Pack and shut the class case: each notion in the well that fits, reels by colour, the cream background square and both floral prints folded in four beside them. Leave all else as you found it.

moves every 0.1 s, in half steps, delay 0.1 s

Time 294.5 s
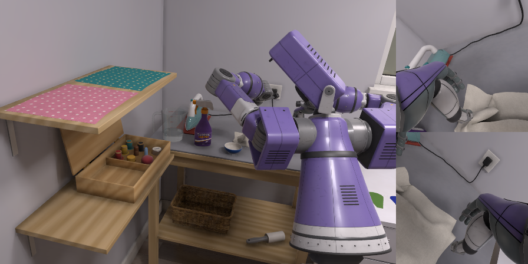C523 R629649620500600500488500599048t515515625i521578625m504579626r488579622e705599570 L569648629499600500544500410048t515484624i521422626m504421625r487421622e526581557

R479528525 L482534529502526500500
R481532523 L484536527502526500500
R485534520 L485538524500524500500
R488540516 L488540518500516500500
R494542511 L493542509502510500500
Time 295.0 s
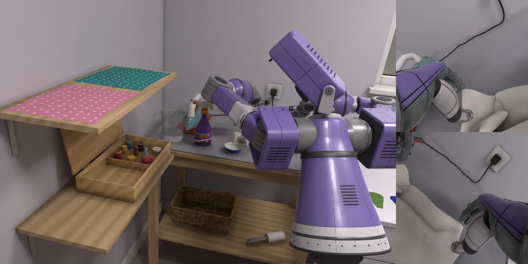C523 R624657626500600500488500599048t515515625i521578625m504579626r488579622e699603574 L565658636499600499522500403048t515484624i521422626m504421625r487421622e522589557

R497538505 L497538505e501514504
R498530500 L498532500
R500522500 L500520500
R500514500 L502514500
R500506498
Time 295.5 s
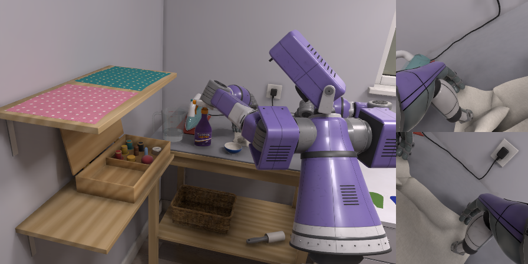C523 R623666627500600500488500599048t515515625i521578625m504579626r488579622e697608575 L564666637499600500520500402048t515484624i521422626m504421625r487421622e522593558

L500502500
R500500500
hold
R500502500
R500504500 L500502500
R500506500 L500506500
